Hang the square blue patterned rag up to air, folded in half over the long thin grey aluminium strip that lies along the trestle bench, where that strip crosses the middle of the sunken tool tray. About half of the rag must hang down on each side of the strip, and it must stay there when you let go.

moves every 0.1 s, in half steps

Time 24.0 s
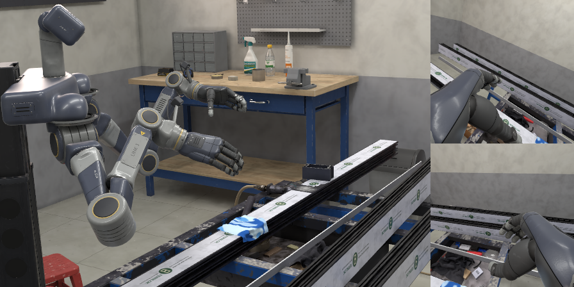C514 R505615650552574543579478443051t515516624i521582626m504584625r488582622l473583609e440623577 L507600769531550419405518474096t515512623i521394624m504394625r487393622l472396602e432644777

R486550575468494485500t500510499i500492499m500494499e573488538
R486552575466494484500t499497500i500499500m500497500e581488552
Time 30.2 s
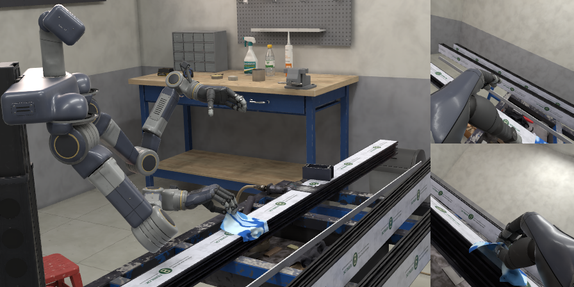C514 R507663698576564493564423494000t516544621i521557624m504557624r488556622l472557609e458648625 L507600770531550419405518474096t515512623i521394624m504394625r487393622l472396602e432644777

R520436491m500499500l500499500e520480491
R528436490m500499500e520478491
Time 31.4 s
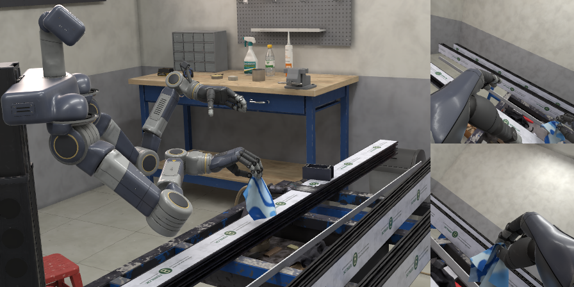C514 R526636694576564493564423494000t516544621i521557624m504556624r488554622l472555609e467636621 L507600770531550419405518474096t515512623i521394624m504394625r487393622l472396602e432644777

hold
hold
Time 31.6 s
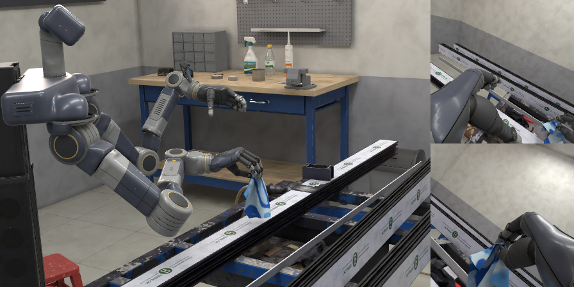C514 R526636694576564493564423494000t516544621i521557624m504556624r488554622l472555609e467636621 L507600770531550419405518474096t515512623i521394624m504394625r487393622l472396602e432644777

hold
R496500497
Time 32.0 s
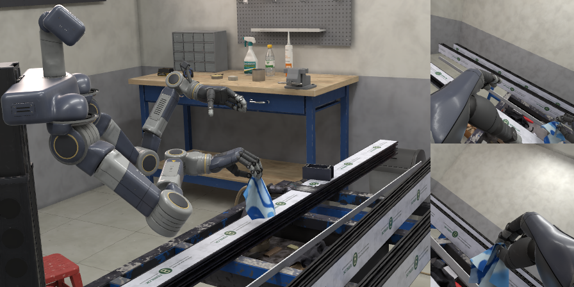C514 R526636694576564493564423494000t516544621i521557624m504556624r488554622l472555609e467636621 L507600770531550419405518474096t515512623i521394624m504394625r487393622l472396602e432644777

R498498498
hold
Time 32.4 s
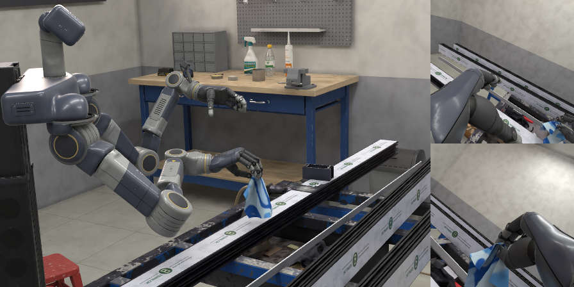C514 R526636694576564493564423494000t516544621i521557624m504556624r488554622l472555609e467636621 L507600770531550419405518474096t515512623i521394624m504394625r487393622l472396602e432644777

hold
hold
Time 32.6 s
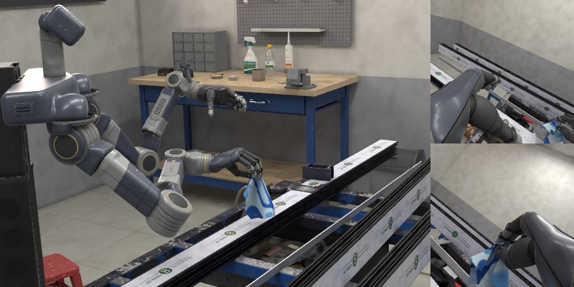C514 R526636694576564493564423494000t516544621i521557624m504556624r488554622l472555609e467636621 L507600770531550419405518474096t515512623i521394624m504394625r487393622l472396602e432644777

hold
hold
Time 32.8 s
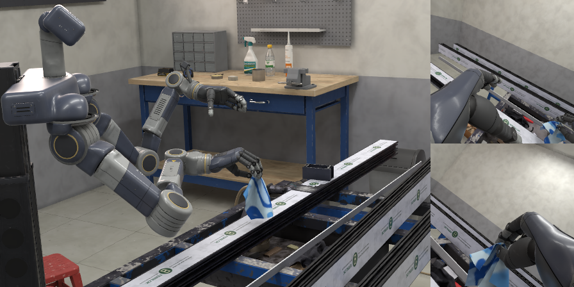C514 R526636694576564493564423494000t516544621i521557624m504556624r488554622l472555609e467636621 L507600770531550419405518474096t515512623i521394624m504394625r487393622l472396602e432644777

hold
hold
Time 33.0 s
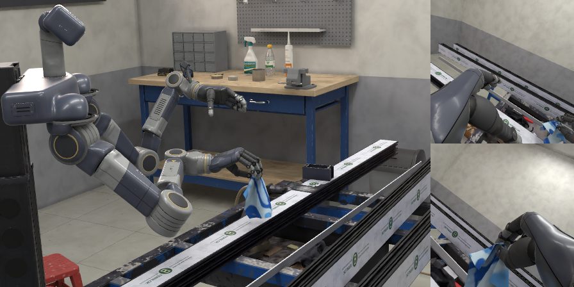C514 R526636694576564493564423494000t516544621i521557624m504556624r488554622l472555609e467636621 L507600770531550419405518474096t515512623i521394624m504394625r487393622l472396602e432644777

hold
hold
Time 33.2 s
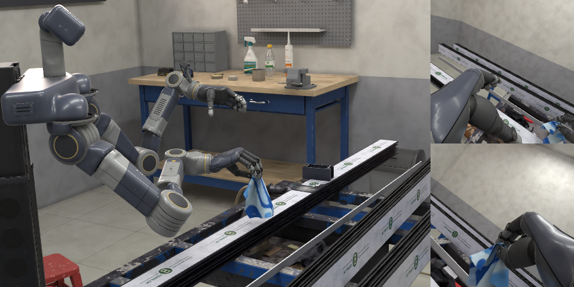C514 R526636694576564493564423494000t516544621i521557624m504556624r488554622l472555609e467636621 L507600770531550419405518474096t515512623i521394624m504394625r487393622l472396602e432644777

hold
hold
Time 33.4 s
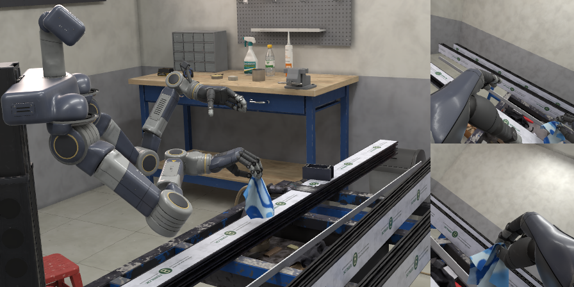C514 R526636694576564493564423494000t516544621i521557624m504556624r488554622l472555609e467636621 L507600770531550419405518474096t515512623i521394624m504394625r487393622l472396602e432644777

hold
hold
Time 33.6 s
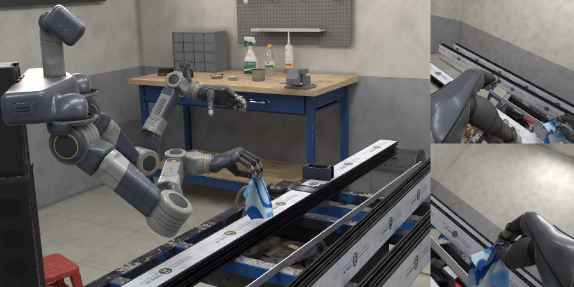C514 R526636694576564493564423494000t516544621i521557624m504556624r488554622l472555609e467636621 L507600770531550419405518474096t515512623i521394624m504394625r487393622l472396602e432644777

hold
hold
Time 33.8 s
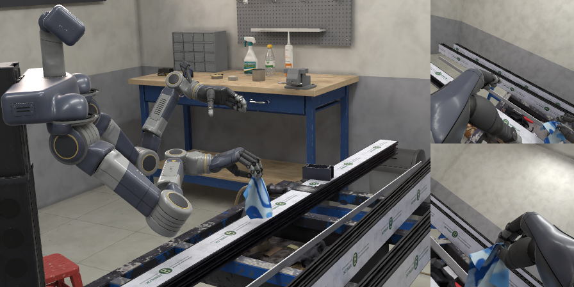C514 R526636694576564493564423494000t516544621i521557624m504556624r488554622l472555609e467636621 L507600770531550419405518474096t515512623i521394624m504394625r487393622l472396602e432644777

hold
hold
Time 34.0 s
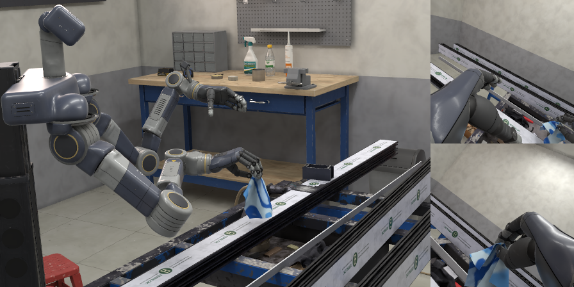C514 R526636694576564493564423494000t516544621i521557624m504556624r488554622l472555609e467636621 L507600770531550419405518474096t515512623i521394624m504394625r487393622l472396602e432644777

hold
hold
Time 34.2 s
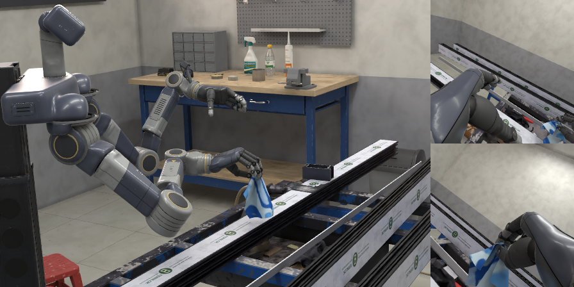C514 R526636694576564493564423494000t516544621i521557624m504556624r488554622l472555609e467636621 L507600770531550419405518474096t515512623i521394624m504394625r487393622l472396602e432644777

hold
hold
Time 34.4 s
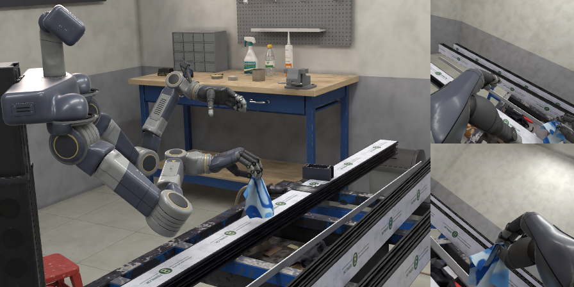C514 R526636694576564493564423494000t516544621i521557624m504556624r488554622l472555609e467636621 L507600770531550419405518474096t515512623i521394624m504394625r487393622l472396602e432644777

hold
hold
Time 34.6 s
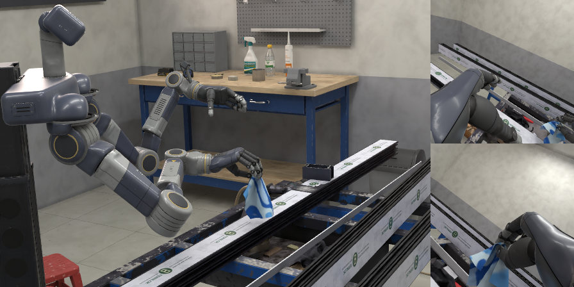C514 R526636694576564493564423494000t516544621i521557624m504556624r488554622l472555609e467636621 L507600770531550419405518474096t515512623i521394624m504394625r487393622l472396602e432644777

hold
hold
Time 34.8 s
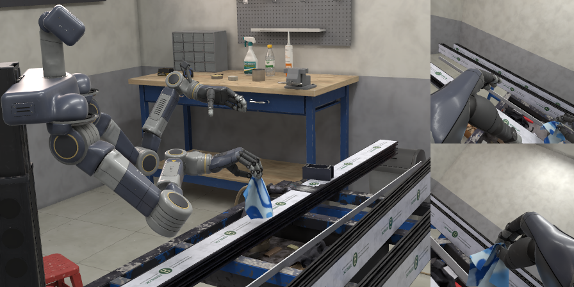C514 R526636694576564493564423494000t516544621i521557624m504556624r488554622l472555609e467636621 L507600770531550419405518474096t515512623i521394624m504394625r487393622l472396602e432644777

hold
hold
R515498496503500505500
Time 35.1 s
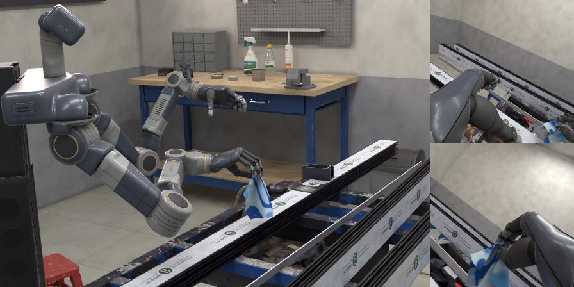C514 R526636694576564493564424494000t516544621i521557624m504556624r488554622l472555609e467636621 L507600770531550419405518474096t515512623i521394624m504394625r487393622l472396602e432644777

R535498496507498509500
R560500494512496514500e507484493
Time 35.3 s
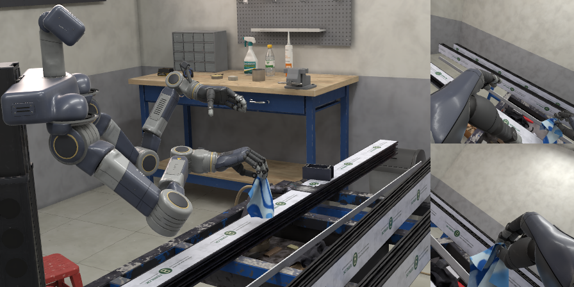C514 R532636693573568496568427492000t516544621i521557624m504556624r488554622l472555609e467636620 L507600770531550419405518474096t515512623i521394624m504394625r487393622l472396602e432644777

R583500489515496519500t501507498i500493498m500499500e513478492
R597498488516496523500e517474497
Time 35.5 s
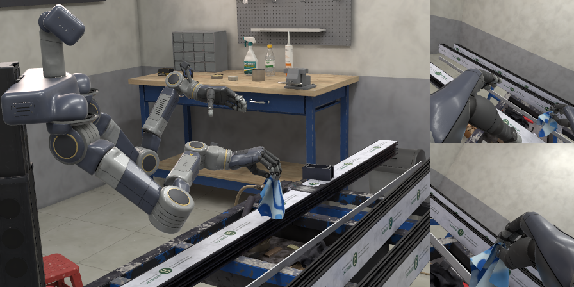C514 R542636692567574501574433489000t516545621i521557625m504556624r488554622l472555609e469633619 L507600770531550419405518474096t515512623i521394624m504394625r487393622l472396602e432644777

R602498486518496525500t501510496i499492497m500498499r500499500e520472503
R600500482520496524500t501514494i499489496m500497499l501499500e520468503
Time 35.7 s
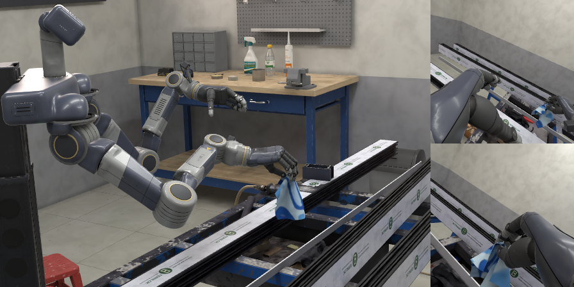C514 R553637691560580507580442486000t516545622i521557625m504555624r488554622l472555609e471630620 L507600770531550419405518474096t515512623i521394624m504394625r487393622l472396602e432644777

R598504473517496521500t502517492i499487495m500496498
R591508464510498512500t503519490i499486494m500495498r500499500
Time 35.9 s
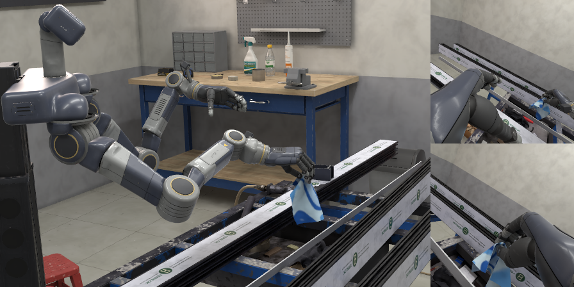C514 R564638688553584513584449483000t516546621i522556625m504555624r488553622l473555609e473627620 L507600770531550419405518474096t515512623i521394624m504394625r487393622l472396602e432644777

R580514456t503522488i499484493m500494497l500499500
R568524456r500499500
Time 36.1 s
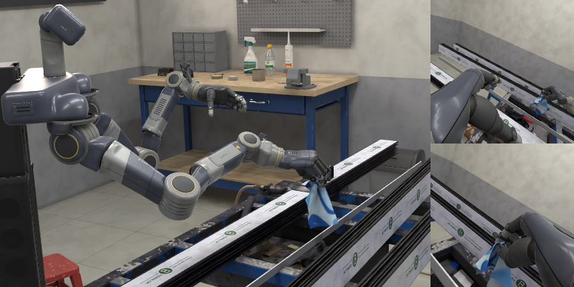C514 R572640684553584513585449483000t516547621i522556625m504554623r488552622l473554609e474625620 L507600770531550419405518474096t515512623i521394624m504394625r487393622l472396602e432644777

R555536460m501495498e502494500
R532546475t502521489
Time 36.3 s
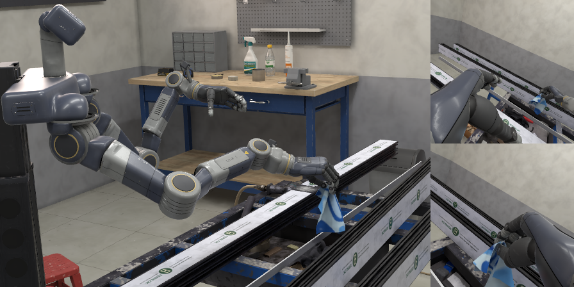C514 R578644680553584513584449483000t517547621i524556625m504553623r488552622l473554609e474624620 L507600770531550419405518474096t515512623i521394624m504394625r487393622l472396602e432644777

R512554488r500499500
R496560499t501519491i496486495
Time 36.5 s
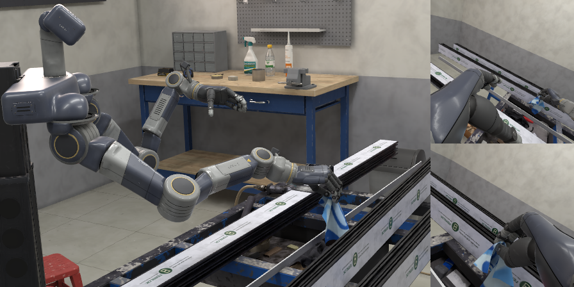C514 R579651679553584514584449483000t517547621i524556625m505553623r488552622l473554609e473626621 L507600770531550419405518474096t515512623i521394624m504394625r487393622l472396602e432644777

R487558504t500511495i497490496m500498499l500499500
R482548509t499505498i497492498m500499500
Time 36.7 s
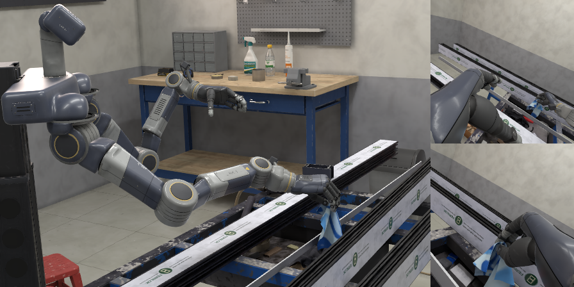C514 R577657680553584514584449483000t516547621i522557625m504553624r488551622l472553609e471630622 L507600770531550419405518474096t515512623i521394624m504394625r487393622l472396602e432644777

R480540513t500506498r500499500e493516507
R475530514
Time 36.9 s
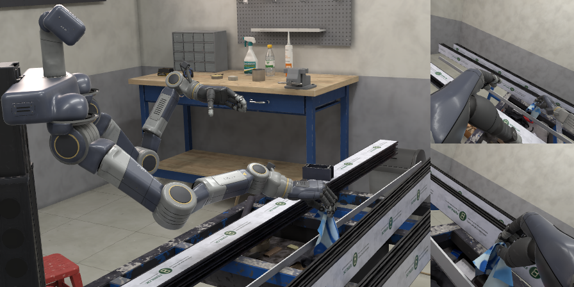C514 R575661682553583513584449483000t515546622i521556626m504554624r488551622l472553609e470632622 L507600770531550419405518474096t515512623i521394624m504394625r487393622l472396602e432644777

R471522516
R471518517t501508497i500491497l500499500
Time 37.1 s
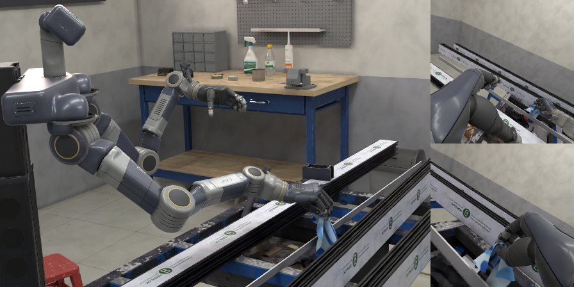C514 R572664684554583513584449483000t515546622i521556626m504554624r488550622l472553609e469634622 L507600770531550419405518474096t515512623i521394624m504394625r487393622l472396602e432644777

R471520517
R473518518
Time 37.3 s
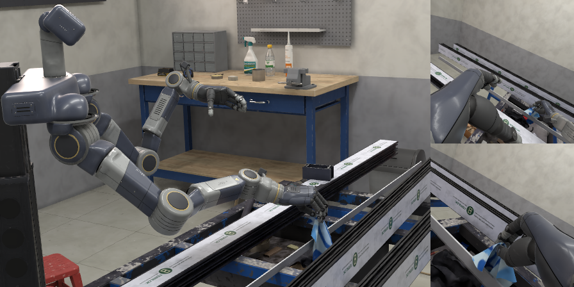C514 R569666686553583513584449483000t516546622i521556626m504554624r488550622l472552609e468636623 L507600770531550419405518474096t515512623i521394624m504394625r487393622l472396602e432644777

R475520518
R475520514
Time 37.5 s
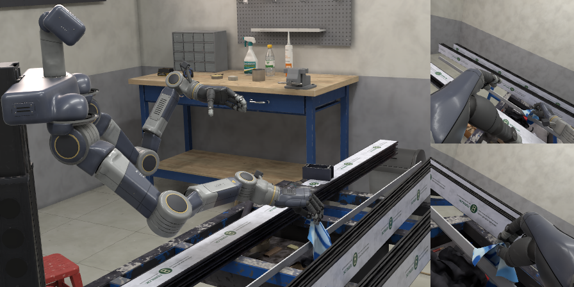C514 R567669688553583513584449483000t516546622i522556626m504554624r488550622l472552609e467638624 L507600770531550419405518474096t515512623i521394624m504394625r487393622l472396602e432644777

R475520514
R477520515
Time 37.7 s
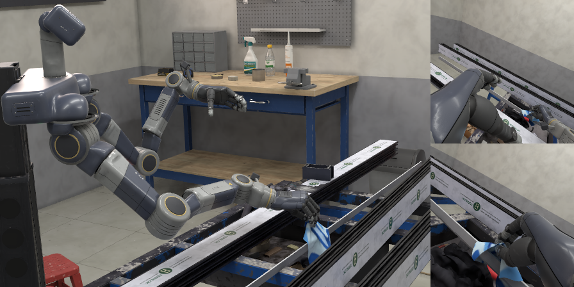C514 R564671690554583513584449483000t516546622i522556626m504554624r488550622l472552609e466639625 L507600770531550419405518474096t515512623i521394624m504394625r487393622l472396602e432644777

R480522513
R482524509
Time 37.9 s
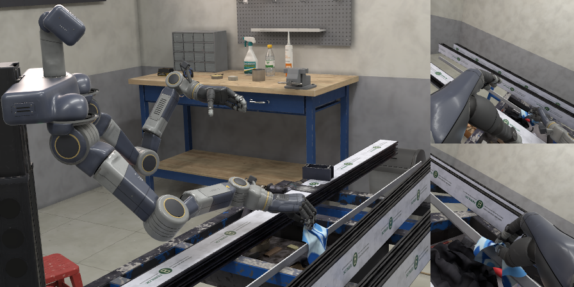C514 R562673691554583513584449483000t516546622i522556626m504554624r488550622l472552609e464641625 L507600770531550419405518474096t515512623i521394624m504394625r487393622l472396602e432644777

R485524506
R491522505
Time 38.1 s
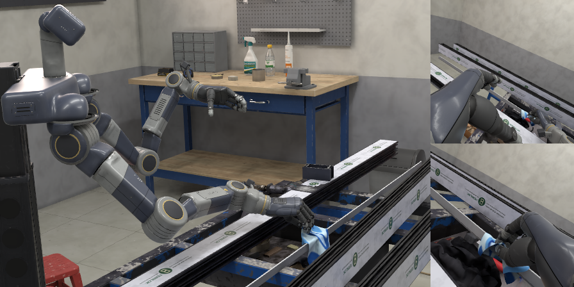C514 R561676692553583513584449483000t516546622i522556626m504554624r488550622l472552609e463642626 L507600770531550419405518474096t515512623i521394624m504394625r487393622l472396602e432644777

R496520501
R496512499e502496500
